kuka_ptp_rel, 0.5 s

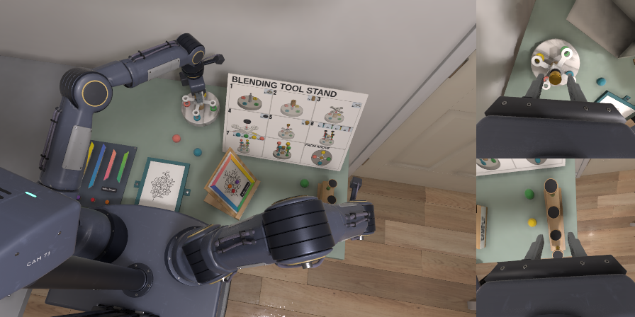R joints 51 8 -15 115 14 34 -79, 248 -524 135, 25 0 -97, 0 -100 0, 48. L joints -19 69 11 52 -30 71 -28, 595 -34 117, 0 0 -100, -90 -43 0, 48. Torso joints 541. Base. Camera -9 -276 1105, 36 6 -93, 17 -99 0

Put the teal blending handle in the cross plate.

L: PTP_REL {A1 -0.76, A2 -1.85, A3 0.30, A4 -1.49, A5 0.63, A6 3.31, A7 -0.64}
